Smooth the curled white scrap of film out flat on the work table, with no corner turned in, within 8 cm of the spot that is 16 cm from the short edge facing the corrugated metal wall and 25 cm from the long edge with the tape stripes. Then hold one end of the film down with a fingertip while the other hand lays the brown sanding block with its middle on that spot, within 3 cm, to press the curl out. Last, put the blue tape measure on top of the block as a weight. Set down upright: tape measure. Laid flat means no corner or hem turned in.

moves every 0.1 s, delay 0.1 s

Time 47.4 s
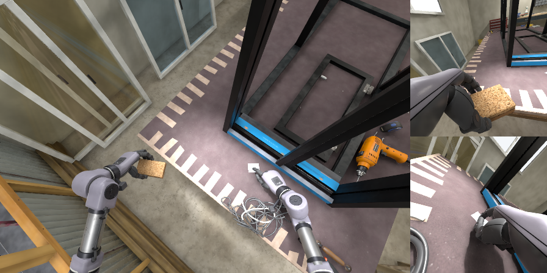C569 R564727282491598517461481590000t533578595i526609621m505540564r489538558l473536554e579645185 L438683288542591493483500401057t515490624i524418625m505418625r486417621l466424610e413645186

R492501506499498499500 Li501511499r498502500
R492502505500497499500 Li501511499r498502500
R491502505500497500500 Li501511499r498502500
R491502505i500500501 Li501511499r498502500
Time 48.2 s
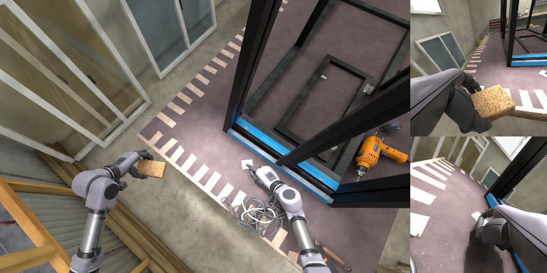C569 R558727286491598517456481588000t533578595i527611622m505540564r489538558l473536554e576647189 L438683288542591493483500401057t515490624i524418625m505418625r486417621l466424610e412645186

R491502505500498500500 Lt502482498i501511499r498502500
R491501505500498500500i500498500 Li501511499r498502500
R492501505499498499500 Li501511499r498502500
R492501505499498499500 Li501511499r498502500
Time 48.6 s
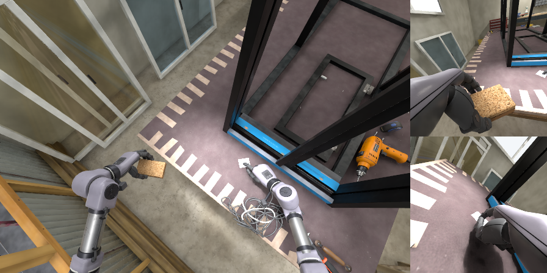C569 R554727289490598517453481586000t533578595i526610621m505540564r489538558l473536554e574648191 L438683288542591493483500401057t515490624i524418625m505418625r486417621l466424610e413645187

R492501505500498500500 Li501511499r498502500
R491502505500498500500i500499501 Li501511499r498502500
R491502505500498500500 Li501511499r498502500
R491501505 Li501511499r498502500
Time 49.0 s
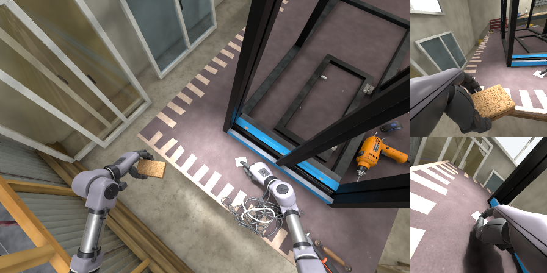C569 R551727291490598517451480585000t533578595i527611621m505540564r489538558l473536554e572648193 L438683288542591493483500401057t515490624i524418625m505418625r486417621l466424610e413645187

R491501504499499500500 Li501511499r498502500
R491502504499499500500 Li501511499r498502500
R491502504500498500500 Li501511499r498502500
R491502504 Li501511499r498502500
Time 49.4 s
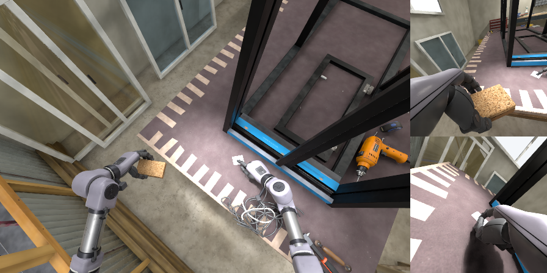C569 R548727292489598517450480584000t533578595i526611621m505540564r489538558l473536554e570649195 L438683288542591493483500401057t515490624i524418625m505418625r486417621l466424610e412645186

R491502504 Li501511499r498502500
R491502504500499500500i500498500 Li501511499r498502500
R491502504 Li501511499r498502500
R491502504 Li501511499r498502500
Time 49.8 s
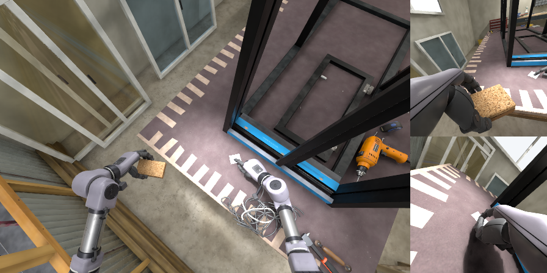C569 R544727294488598518448479583000t533578595i526610621m505540564r489538558l473536554e567650197 L438683288542591493483500401057t515490624i524418625m505418625r486418621l466424610e412645186

R491502504i500498501 Lt501482498i501511499r498502500
R492501503499499500500i500499501 Li501511499r498502500
R494501502i500497501 Li501511499r498502500
Ri500499501 Li501511499r498502500
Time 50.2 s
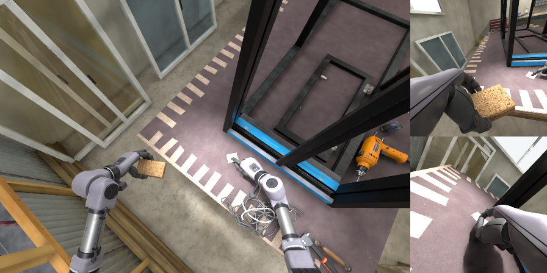C569 R541727296488598517448479583000t533578595i526609621m505540564r489538558l473536554e565651198 L438683288542591493483500401057t515490624i524418625m505418625r486417621l466424610e413645186

R499502499500500499500 Li501511499r498502500
Li501511499r498502500
Li501511499r498502500
R499502500 Li501511499r498502500
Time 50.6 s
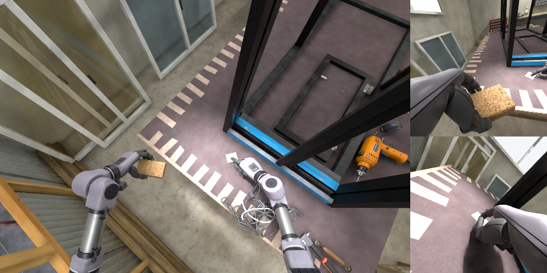C569 R541727296488598518448478583000t533578595i526610621m505540564r489538558l473536554e565651198 L438683288542591493483500401057t515490624i524418625m505418625r486417621l466424610e412645187

R496502501 Li501511499r498502500
R493502503499499500500 Li501511499r498502500
R491502504 Li501511499r498502500
R491502504i500499500 Li501511499r498502500
R491502503500500500500 Li501511499r498502500
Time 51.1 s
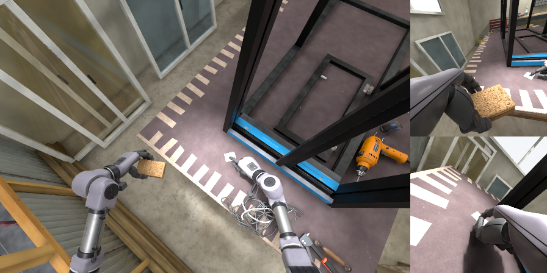C569 R538727297488598518447478582000t533578595i526610622m505540564r489538558l473536554e563651200 L438683288542591493483500401057t515490624i524418625m505418625r486417622l466424610e412645186

R490502503i500498500 Li501511499r498502500
R490502503 Li501511499r498502500
R491502504500499499500 Li501511499r498502500
R491502503 Li501511499r498502500
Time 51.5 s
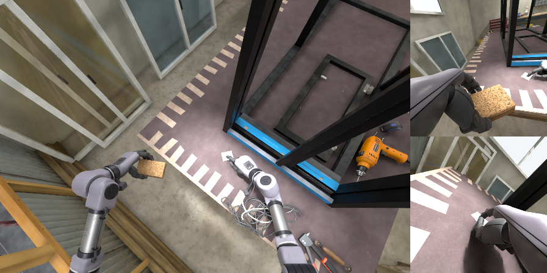C569 R535727299487597518447478582000t533578595i526610621m505540564r489538558l473536554e561651201 L438683288542591493483500401057t515490624i524418625m505418625r486417622l466424610e412645186

R491502503500500500500i500498501 Li501511499r498502500
R491502503500500500500 Li501511499r498502500
R491502504 Li501511499r498502500
R491502504 Li501511499r498502500
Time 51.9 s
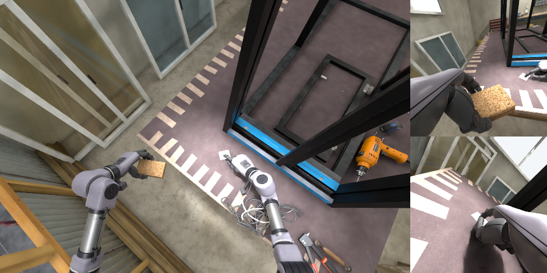C569 R531728300487597519447477581000t533578595i526609621m505540564r489538558l473536554e558652202 L438683288542591493483500401057t515490624i524418625m505418625r486417622l466424610e413645187

R491502504i500499501 Li501511499r498502500
R491502503500500500500 Li501511499r498502500
R490502503 Li501511499r498502500
R490502503 Li501511499r498502500
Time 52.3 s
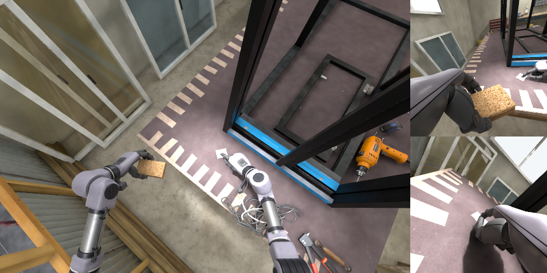C569 R527728302486597520447476581000t533578595i526610622m505540564r489538558l473536554e555652204 L438683288542591493483500401057t515490624i524418625m505418625r486417622l466424610e413645186

R491502504 Li501511499r498502500
R491502504i500499500 Li501511499r498502500
R491502504 Li501511499r498502500
R491502504500500500500 Li501511499r498502500
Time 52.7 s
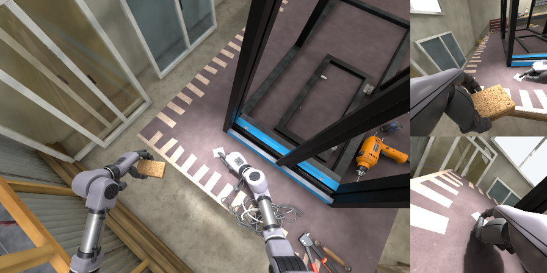C569 R524728303486597520447476581000t533578595i526610622m505540564r489538558l473536554e554652205 L438683288542591493483500401057t515490624i524418625m505418625r486417622l466424610e413645186

R491502503 Li501511499r498502500
R491502503 Li501511499r498502500
R491502504 Li501511499r498502500
R491502504 Li501511499r498502500
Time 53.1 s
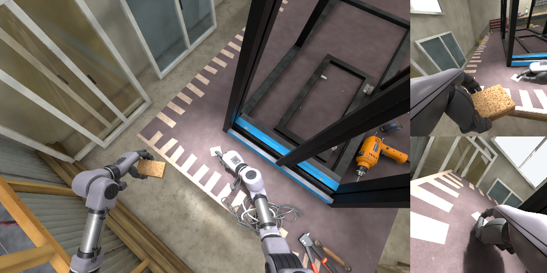C569 R520728305486597520447475581000t533578595i526610621m505540564r489538558l473536554e551652207 L438683288542591493483500401057t515490624i524418625m505418625r486417622l466424610e412645187

R491502504500499499500 Li501511499r498502500
R491502504 Li501511499r498502500
R491502504 Li501511499r498502500
R491502504 Li501511499r498502500
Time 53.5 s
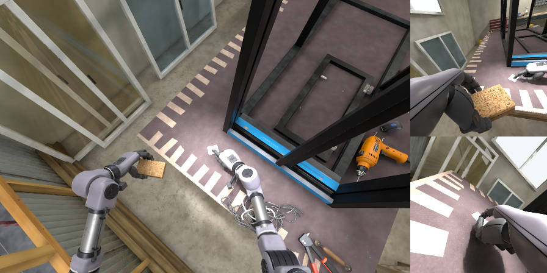C569 R516728307486597521446475581000t533578595i526610621m505540564r489538558l473536554e548652209 L438683288542591493483500401057t515490624i524418625m505418625r486417622l466424610e413645186

R491502504 Li501511499r498502500
R491502504i500498501 Li501511499r498502500
R491502504500499500500 Li501511499r498502500
R491502504 Li501511499r498502500
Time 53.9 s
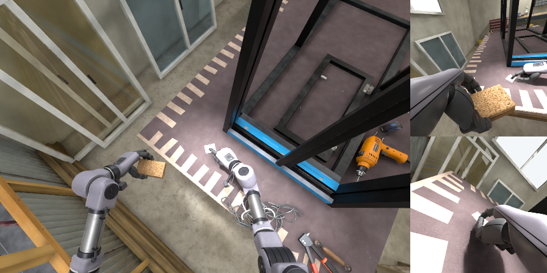C569 R513728309486597521446475580000t533578595i526610621m505540564r489538558l473536554e546652212 L438683288542591493483500401057t515490624i524418625m505418625r486417622l466424610e413645186

R492502504 Li501511499r498502500
R492502504499499499500 Li501511499r498502500
R492502504 Li501511499r498502500
R491502505 Li501511499r498502500
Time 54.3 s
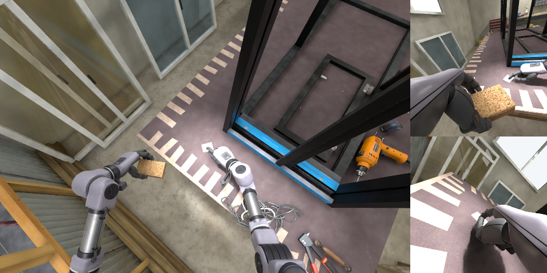C569 R510728310485597521445474580000t533578595i526610621m505540564r489538558l473536554e545651213 L438683288542591493483500401057t515490624i524418625m505418625r486417622l466424610e413645187

R491502504500499500500 Li501511499r498502500
R491502504 Li501511499r498502500
R491502504499499499500 Li501511499r498502500
R491502505499499499500 Li501511499r498502500
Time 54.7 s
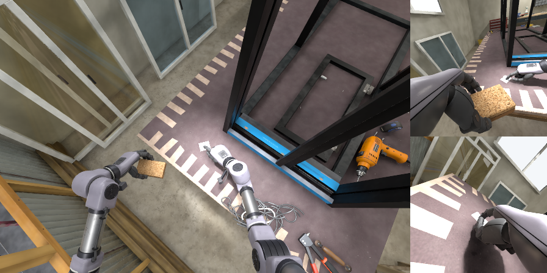C569 R506728312485597521444474579000t533578595i526610621m505540564r489538558l473536554e543651216 L438683288542591493483500401057t515490624i524418625m505418625r486417622l466424610e413645186

R492502504499498499500 Lt502482498i501511499r498502500
R492502504 Li501511499r498502500
R492502504 Li501511499r498502500
R494502502 Li501511499r498502500
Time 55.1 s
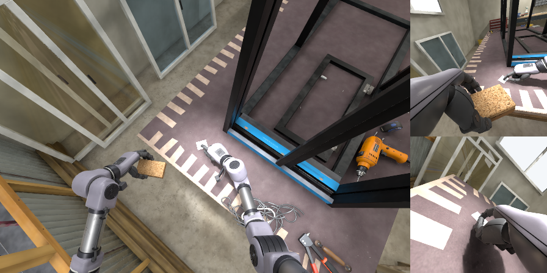C569 R503728315485597520443475578000t533578595i526610621m505540564r489538558l473536554e541650220 L438683288542591493483500401057t515490624i524418625m505418625r486417622l466424610e412645186

R497502500 Li501511499r498502500
Li501511499r498502500
Li501511499r498502500
R500500500 L500501502i501511499r498502500
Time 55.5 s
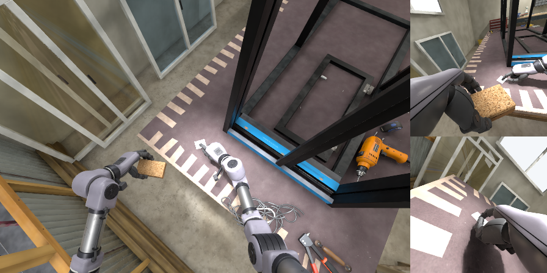C569 R501728315485597520443475578000t533578595i526610621m505540564r489538558l473536554e540650220 L438683288542591493483500401057t515490625i524418625m505418625r486418622l466424610e412645186

R500493500 L503506510500502500500i501511499r498502500
R502484499500499499500 L506512521500505500500i501511499r498502500
R510480495i500501500 L510518534500507500500i501511499r498502500
R518481491500499500500 L512522544500509500500i501511499r498502500
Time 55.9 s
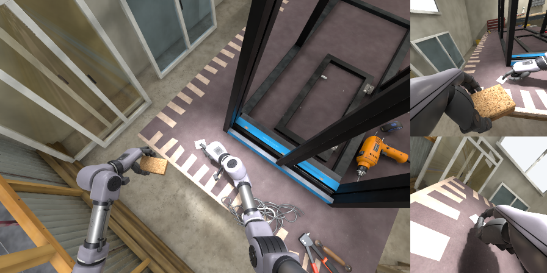C569 R502724315486597520442475578000t533578595i526609622m505540564r489538558l473536554e541650218 L439686294541591491479500402057t515490625i524418625m505418625r486418622l466424610e416647191

R520488489500499501500 L514525549500510500500i501511499r498502500
R517493492 L515526551500510500500i501511499r498502500
R509497496 L514527551500510501500t501482498i501511499r498502500
R503499498 L513526550501510501500i501511499r498502500
